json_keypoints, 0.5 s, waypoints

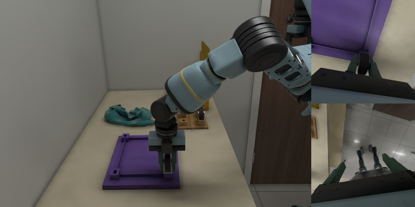R 299 12 319, 0 0 -100, 0 -100 0, 110. L 175 683 60, 0 0 -100, -44 -90 0, 27. Base. Camera -468 979 581, 85 -35 -39, -40 -92 -5
{"right": {"points": [298.6, 11.8, 439.3, 298.7, 76.9, 319.3, 298.7, -53.1, 319.3]}, "left": {"points": [174.7, 682.8, 180.4, 164.5, 661.8, 60.3, 185.1, 704.5, 60.4]}, "base": [0.0, 0.0, 0.000]}

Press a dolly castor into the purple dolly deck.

{"right": {"points": [298.6, 11.9, 439.2, 298.7, 76.9, 319.2, 298.8, -53.1, 319.2]}, "left": {"points": [174.8, 682.8, 180.4, 159.0, 650.6, 60.3, 190.7, 715.7, 60.5]}}
